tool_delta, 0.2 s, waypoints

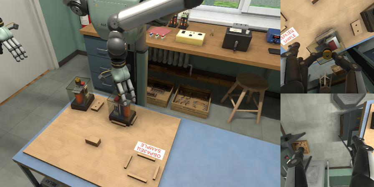R -667 486 900, 0 100 0, 92 0 -38, 126, tips 0 -75 145, 23 74 147, 0 74 147, -23 74 147. L -90 571 695, 0 100 0, -55 0 83, 19, tips 0 20 144, 23 -79 145, 0 -17 146, -23 -77 145. Base. Camera 755, 0 64 77, 100 0 0

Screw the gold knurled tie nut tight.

R500500500500500500500 L500500500500500500502t500501500i500500500m500499500r500500500 B500500500
